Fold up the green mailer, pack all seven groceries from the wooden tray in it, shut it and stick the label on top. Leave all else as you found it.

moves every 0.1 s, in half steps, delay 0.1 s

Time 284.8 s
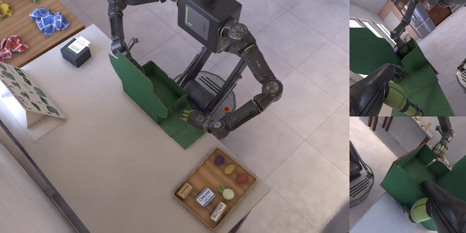C560 R458926557498600498578501437002t516540622i516558624m503556624r488555620l473556608e430869644 L528918485470593523568538437096t518508624i521398625m504397625r487397622l472399603e616858493

hold
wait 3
R500496502i503477489
hold
hold
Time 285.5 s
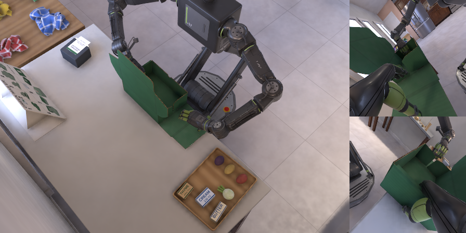C560 R459926557498600498578500437002t516540622i517558624m503556624r488555620l473556608e430869645 L528918485470593523568538437096t515509624i521398625m504397625r487397622l472399603e616858493

hold
hold
R503500508 L520494501500502502500i500499500l500499500
R508502511 L542490498502504502500t500502499i500498499m500498500r500498500l500498500
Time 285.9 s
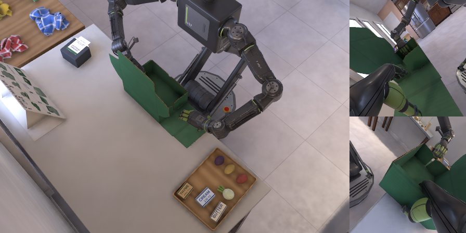C560 R458926557498600498578500437002t518539623i522558625m503556623r488555620l473556608e430869645 L528918485470593523568538437096t515509624i521398625m504397625r487397622l472399603e616858493

R510502511 L564488494505506503500
R510502511 L575486490505508505500t500503499i500497499m500497500r500497500l500499499
R510502513 L581486489505510505500r500499500
R510502513 L582488491505510505500i500495498m500498500r500499500
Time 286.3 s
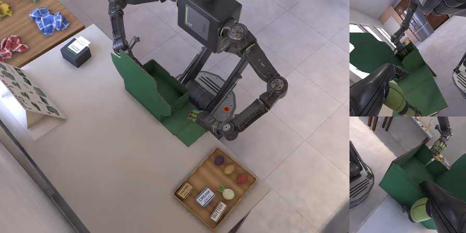C560 R460926559498600497578500437002t518539623i522558625m503556623r488555620l473556608e430869646 L541915484468591526564541435096t515511623i521400626m504395625r487394622l472398604e623856496

R508504513 L582498495505506503500
R508504513 L581508498504504501500
Rt502537477i498476488 L579520502
R503504506 L576530504500502500500
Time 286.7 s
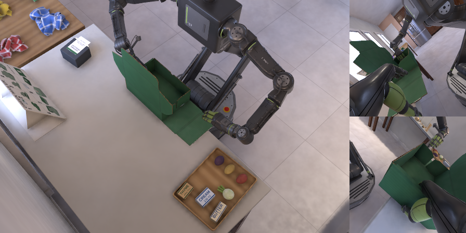C560 R462926561498600497578500437002t518539623i522558625m503556623r488555620l473556608e430869648 L558915482466589531559545434096t515512623i520399626m504394625r487393622l473399604e629854500

L570538507
L564546506
L545560503
L522574499
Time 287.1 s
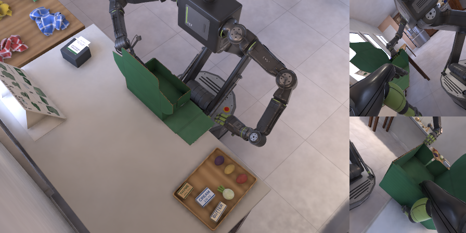C560 R462926561498600498578500437002t517539623i520558624m503556623r488555620l473556608e430869648 L574924483466589531559546433096t515512623i520399626m504394625r487393622l473399604e633853503

L504580497
L490578502e458540478
L471570509e461540482
L457556513e470540490
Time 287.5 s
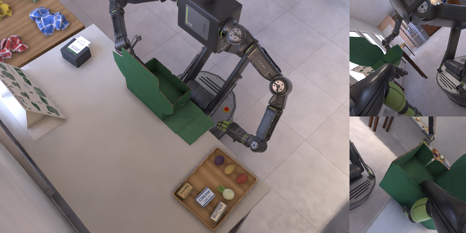C560 R462926561498600498578500437002t517539623i520558624m503556623r488555620l473556608e430869648 L576941483466589532559546433096t515512623i520399626m504394625r487393622l473399604e626861499

L460532516e486530498
L470508515e496512503
L483498509e500504502
hold
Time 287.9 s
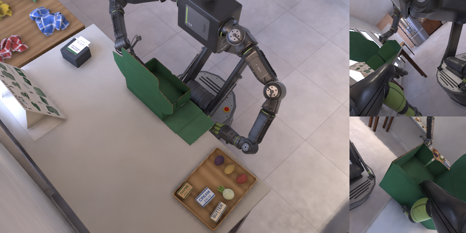C560 R462926561498600498578500437002t518539623i520558624m503556623r488555620l473556608e430869648 L568949485467589531559546433096t515512623i520399626m504394625r487393622l473399604e622867498

L498498502
hold
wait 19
Rt502537478m502490496
hold
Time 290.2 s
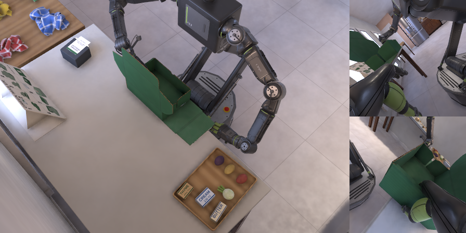C560 R462926561498600498578500437002t518539623i520558624m503556623r488555620l473556608e430869648 L567949485467589531559545433096t515512623i520399626m504394625r487393622l472398604e622867498

hold
Rm500491496
hold
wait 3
R501506504 L501470504
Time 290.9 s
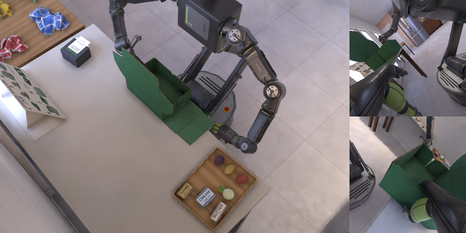C560 R462926561498600498578500437002t518539623i520557624m504556624r488555620l473556608e430869648 L567949485467589531559545433096t515512623i520398625m504394625r487393622l472398603e622867498

R501508504 L501444504500498500500
R501510504 L501430506
L495428507
L484430504
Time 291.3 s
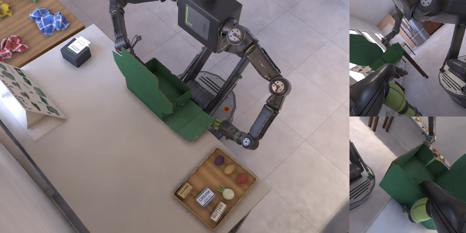C560 R462926561498600497578500437002t518539623i520557624m504556624r488555620l473556608e430869648 L567938486467589531559545434096t515512623i520398625m504394625r487394622l472397603e627861499

L474436502t500499500i501497499m500501500r500501499
R501512504 L468446501
L466454501t500498501i500498500m500503500r500502500l499500500
L464458502l499500500
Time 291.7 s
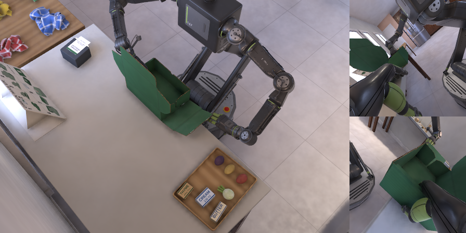C560 R462926561498600497578499437002t518539623i520557624m504556624r488554620l473556608e430869648 L562925486466589531559545433096t515511623i521398626m504395625r487395621l472397603e630856501

R501512504502498500500 L464458502t500497501i500501500m500504500r500503500l500502501
L456458505t500497501
L450458506502500498500t500495501i500504501m499504500r500505500l500502501
Rt500538477r500500501 L449458508t500491502i500505501m499502500r500503500
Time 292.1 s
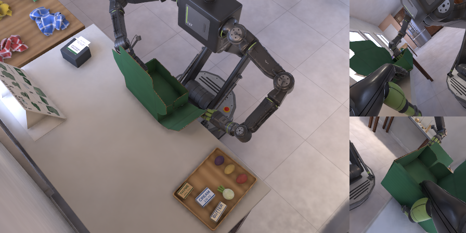C560 R462926561499600497578499437002t518539623i520558624m504555624r488553619l473556608e430869648 L553916487466589531559546434094t515508624i521399625m505399625r487399622l472401605e629855500

Rt501537477r500499500 L451460508502502498500t500481503i500510502m499504501r500505500l500502501
L449462510t501466501i500517502m500507501r500504500l500502501
L447462510502500498500t501464498i500519501m500508500
L447462512t502466493i499518499m500508499r500503500l500502501
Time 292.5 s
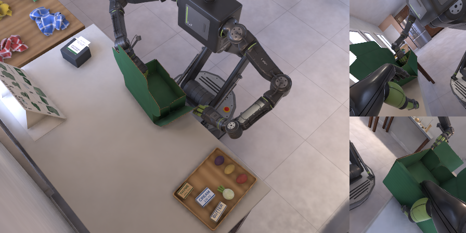C560 R462926561498600497578500437001t519539623i520558624m504554623r488552620l473556608e430869648 L543908488468589533559546433058t516483627i521413628m505407626r487404622l472404606e626856498

L448464514500500498500t502473488i500521495m499517497r500507500l500506502
L448464518500500498500t499527500i500492498m499503499r500509500l500506502e478498487
L449466524500498498500t498526503i501495499m499509500r500515499l500513502e478494487
Rt499537478m500495498r500499500 L449468524498498498500t498531505i500487501m499498501r500510499l499503501
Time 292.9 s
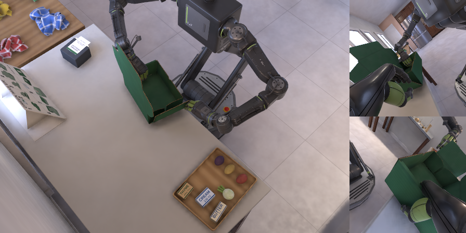C560 R462926561498600497578500437001t520539623i520558625m504553623r488552619l473556608e430869648 L532901491469589533560545434031t516469623i521425625m505420624r487413622l473410609e621857495

L453470523498498498500i500496500r500503500l500503500
L470480515m499495501r500497501
Lm499495501
Lm499495501r500498500
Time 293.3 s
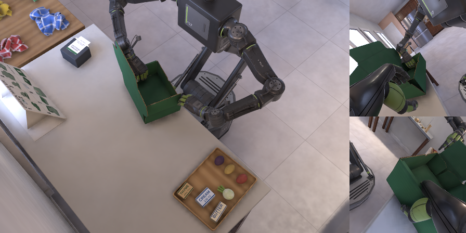C560 R462926561499600497578499437001t521539623i519558625m504553623r488551619l473556608e430869648 L524896495470590532561544434055t515489625i521417626m504420625r487418622l473415609e617856493

Rt497537478r500499500 Lm499495500
R501510504
R493506497
R484502486 Lm501498500
R470502476
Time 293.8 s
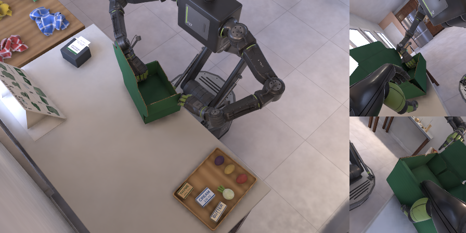C560 R462926561499600498578500437001t521540623i519558625m504553623r488550619l473556608e430869648 L524896495470590532561544434057t515489625i521417625m503416626r487417622l473415609e617857493

R465502469
R462502465
R462504463t497537478i500474487m501494496r500499500
R462504461
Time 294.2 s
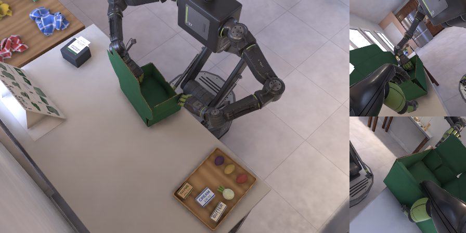C560 R455926554499600498578500438001t519540622i520558625m504554624r488550620l473556608e430870642 L524896495470590532561544434057t515489625i521417625m504416626r487417622l473415609e617857493

R464504461 Lm500499499
R466504463t497537478i500475488m500493497r500497499 Lm500500499
R470502466
R478502473i500476488r501495498
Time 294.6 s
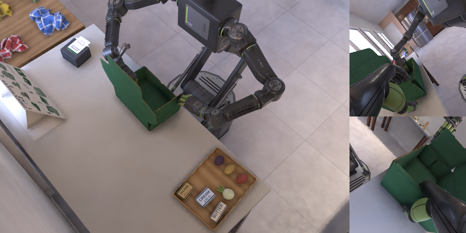C560 R448926546499600498578500438002t518539623i520558624m505555624r488552621l473556608e431871634 L524896495470590532561544434057t515489625i521417625m504416625r487417622l473415609e617857493

R485502482e501496480
R491502491
Lm500499501
Lm500500501
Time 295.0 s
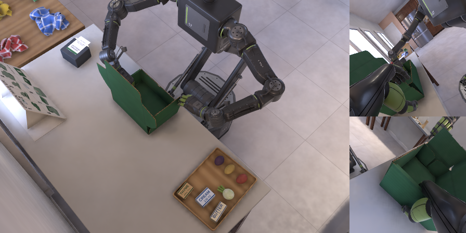C560 R445926542499600498578500438002t517539623i520557624m504556624r488553621l473556608e431870629 L524896495470590532561544434057t515489625i521417625m504416625r487417621l473415609e617857493

Lr500499500
L502498500m500501500
Rt498537478r501493497 L516506483
L531512467500502500500
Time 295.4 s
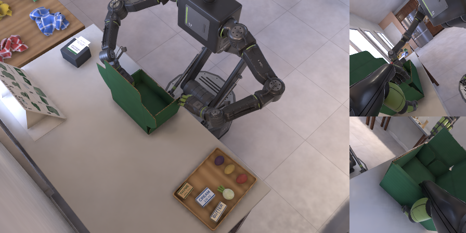C560 R445926542499600498578500438002t517539623i520557625m504556624r488553621l473556608e431870629 L525896494470590532561544434057t515489625i521417625m504416625r487417621l473415609e617857493

L538516460500504500500
L538518458500504500500r500499500
L532524461
L527528465e491502495
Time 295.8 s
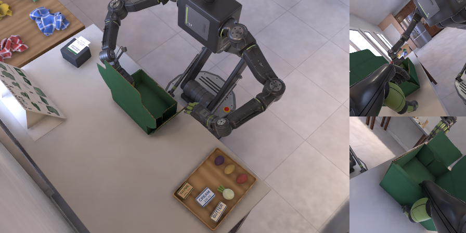C560 R445926542498600498578500438002t517539623i520557624m504556624r489553621l473556608e431870629 L533900485470590533559545433057t515489625i521417625m504417625r487417621l473415609e618858494

L525530468
L523530464
L510532462
L498532460
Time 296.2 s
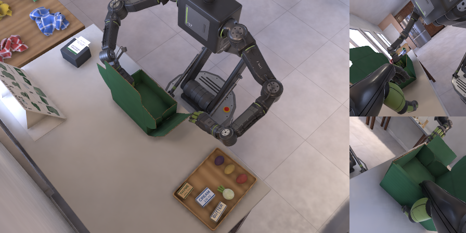C560 R445926542498600498578500438002t517539623i520557624m504556624r489553621l473556608e431870629 L538907477470589533559545433057t515489625i521417625m504417625r487416621l473415609e616859493

L494532458
L494528460498500498500
L496516476
hold
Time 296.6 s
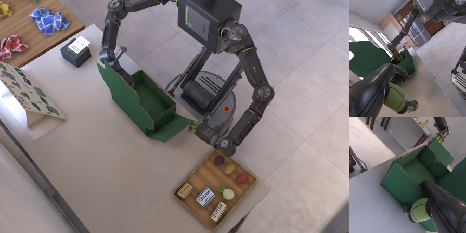C560 R445926542498600498578500438002t517539623i520557625m504555624r489552621l473556608e431870629 L537914468470590533559544433057t515489625i521417625m504417625r487416621l473415609e607864490

hold
hold
R500504502i500477489r500493496 L496508490500492500500
R500506502 L489518479500484500500
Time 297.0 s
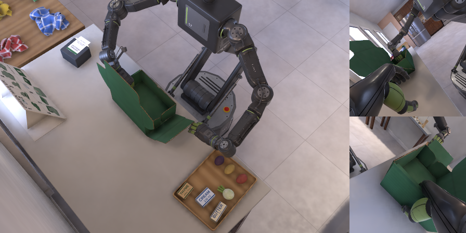C560 R445926542498600498578500438002t517539623i520557625m504555624r489552621l473556608e431870629 L537915467470590532560544433057t515489625i521417625m504417625r487416621l473415609e606864490

R500508502 L478516477500484500500
R498510502 L470506476500488500500
L466500477500488500500
L464498477498488500500
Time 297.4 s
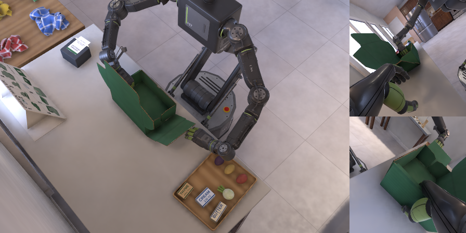C560 R445926541498600498578500438002t517539623i520557625m504555624r488552620l473556608e431870629 L532918461467590529567544440057t515489625i521417625m504417625r487416621l473415609e602866489

Rr502492496 L461496474498490500500e461516498
L458490474500492500500e451516497
L460470488500498498500
Rr501493497 L466448503498504498500
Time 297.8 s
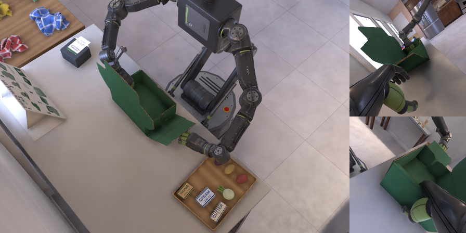C560 R445926541499600498578500438002t517539623i520557625m504555624r489552620l473556608e431870629 L523917456465590527571544445057t515489625i521417625m504417625r487416621l473415609e593869488

L474446516498508500500
L481458521500508500500
L483464521500506500500
L481464519500506500500
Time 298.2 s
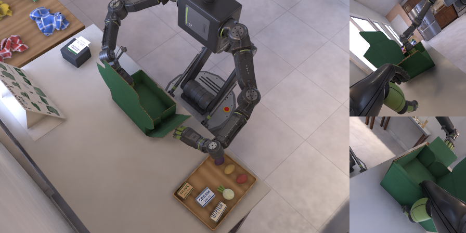C560 R444926541499600498578500438002t517539623i520557625m504555624r489552620l473556608e431870629 L518907459467590528568544441057t515489625i521417625m504417625r487416621l473415609e591866487

L479466523500508500500
L476470528500508502500
L476472528500506500500
L476472526500506500500r500502500l500501500
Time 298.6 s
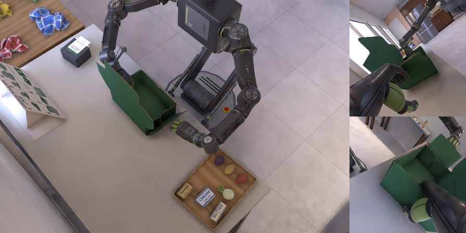C560 R444926541499600498578500438002t517539623i520557625m504555624r489552620l473556608e431870629 L514900463468590530564544437057t515489625i521417625m504417625r487416621l473415609e590864487

L474472528500508500500t500495500i500503500m500502500
L470476531500508500500t501488499i500506500m500503500r500503500l500502500e488490498
L469476533500506500500t501479497i500511499m500506499e488488498
L469476533500506500500t501478496i500512499m500507499r500504500l500504500
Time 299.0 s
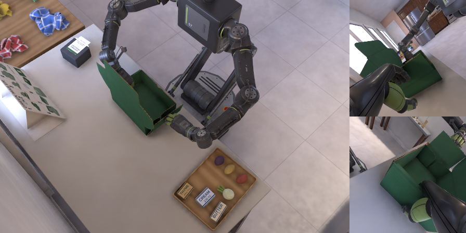C560 R444926541499600498578500438002t517539623i520557625m504555624r489552620l473556608e431870629 L508895469470590532561544434047t516482624i521421625m504420625r487418621l473417609e588862486

L467478534498506500500t499506500i500499500m500502500r500503500
L467482537498504498500t499511502i500498501m500502501r500505500l500505500
L465482538497502496500
L467484537495502497500t500501501i500503500m500504501r500505500l500505500
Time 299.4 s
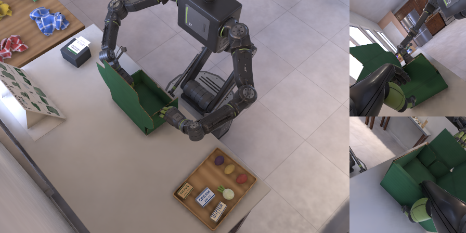C560 R444926541499600498578499438002t517539623i520557625m504555624r489552620l473556608e431870629 L501891477472591532559542431040t515480624i521425626m504425625r487423622l473421609e585861486

L467490537495500497500t501492499i500505499m500501500r500504500
L469496535495500497500t501481496i500509498m500503499r500506500l500506500
L469498535495500497500t503469490i500516496m500506497e488492498
L471496535495500497500t503467487i499518495m500509497
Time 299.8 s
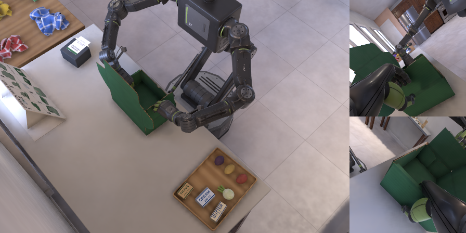C560 R444926541499600498578500438002t517539623i520557625m504555624r489552620l473556608e431870629 L494890484475592529560538430023t516469622i521432624m504430625r487429622l473427609e583861486

L483496523t502480493i499513497
Lt498523507i500490503m500495503
R500510502 Lt498526509m500491505
Lm500489504
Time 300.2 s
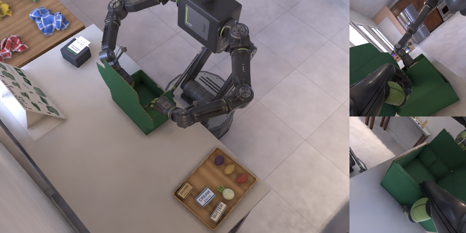C560 R444926541499600498578499438002t517539623i520557625m504555624r489552620l473556608e431870629 L491889487476593527561536429006t516459620i520438624m504436623r488431621l473429609e581859486

L498498502m500492503
hold
Lm500495501
Lt500503500i500497500m500494500r500497500l500497500
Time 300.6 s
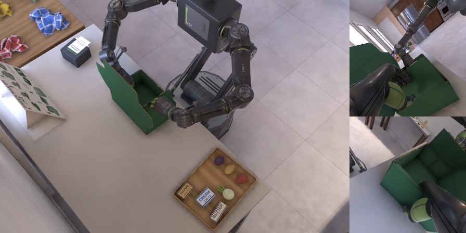C560 R444926541499600497578499438002t517539623i520557625m504555624r489552620l473556608e431870629 L491889487476593527561536429029t515475625i521432625m504430627r488431621l473429609e581859486

Rt498536479r500493496 L494504511498500498500t500504500m500493500
L487512520495500497500r500497500
L485520521495500497500t500508500i500492500m500488499r500493500l499493500
L488522516495502497500t500503500i500496501m500491500r500497500l499497500
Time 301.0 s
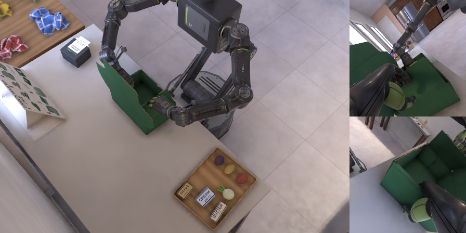C560 R444926541499600497578499438002t517539623i520557625m504555624r488552620l473556608e431870629 L489891489477594525561534429035t515478624i521429625m504427626r487427622l473426609e581860486

L494524511495502495500t500511500i500489500m500481499r500489500l500492500
L495524509493500495500t500503500i500495500m500490500r500497500l500497500
L497526507493500495500t500511500i501486500m500483499r500489500l500489500
L497528505495500495500t500503500i500496500m499492500r500498500l500496500
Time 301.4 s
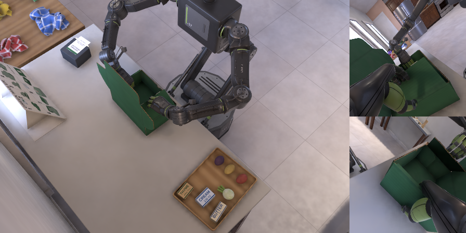C560 R445926541499600498578500438002t517539623i520557625m504555624r488552620l473556608e431870629 L488896491480596522562530427055t515486625i521419625m504414625r487419622l473418609e579861486

L493528507495500495500i500498500r500498500
L490526512495500497500t500498500i500503500m500498500r500502500
L492528511493500495500t500497500i500501500m500500501r500500499
L495530507491500491500t501486499i500506500m501505501r500500499e492496501
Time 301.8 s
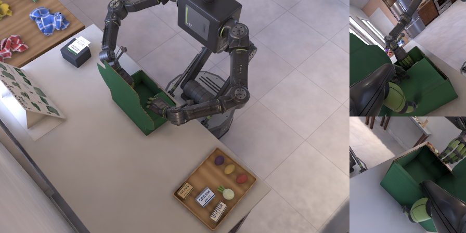C560 R445926541498600498578500438002t517539623i520557625m504555624r488552620l473556608e431870628 L487902492483597519563526426063t515489625i521416625m504406624r487416622l473415609e578863486

L498528502488500490500t502473495i499512499m500510500
L500526502486500490500t504457487i499522497m500514499r500500501
L501526504486500488500t504456484i499523496m500512499
L497526507486500490500t505458483i500522494m500513498r500502501l500502500
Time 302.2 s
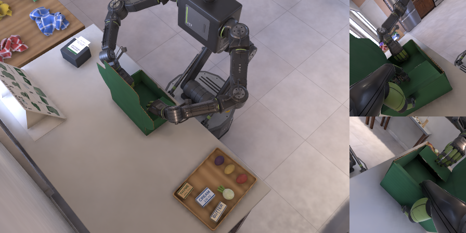C560 R444926542498600498578501438002t517538623i520557624m504555624r488552620l473556608e431870628 L488908491490599510565514425038t515475622i520428624m504417625r487416621l473415609e576861486

L494522511493502493500t504469489i500516496r500509500l500509500
L492516515497502496500t502480495i500509498m500503500
Rt499538478m501495497 Lt501491499i500502500m500497501
Lt501498501i500497501m500494502
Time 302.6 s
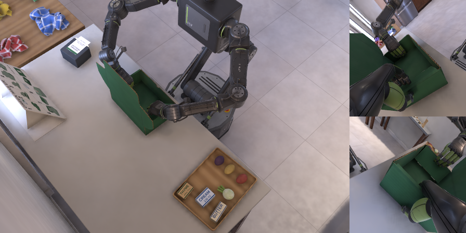C560 R444926542498600498578500437002t517538623i520556624m504554624r488551620l473556608e431870629 L488909490495600504565506425023t515469621i520435623m504426624r487424622l473423609e575860486

Lt500500501i500494502m500494501r500501500
Rm500496498 Lt500500501i501494502
Lt500499500i501496501m500497500
Lt501498499i500497500
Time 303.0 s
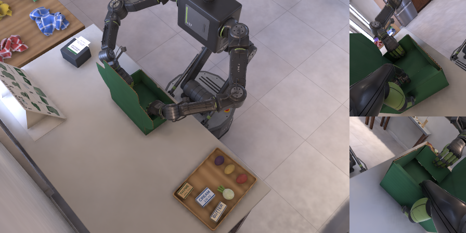C560 R444926542499600498578500437002t517538623i520556624m505555623r488551620l473556608e431870629 L487911491495600504565506424037t515477624i521429625m504420625r487425622l473423609e574861486

Lt501498499m500498500
Lt501498500
Lt501499500i500499500
hold
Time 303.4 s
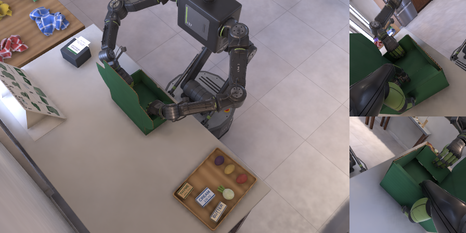C560 R444926542499600498578500437002t517538623i520556624m505555623r488551620l473556608e431870629 L487911492495600504565507424041t515478624i521426625m504418625r487425622l473423609e574861486

Lt501499500i500499500
hold
hold
hold
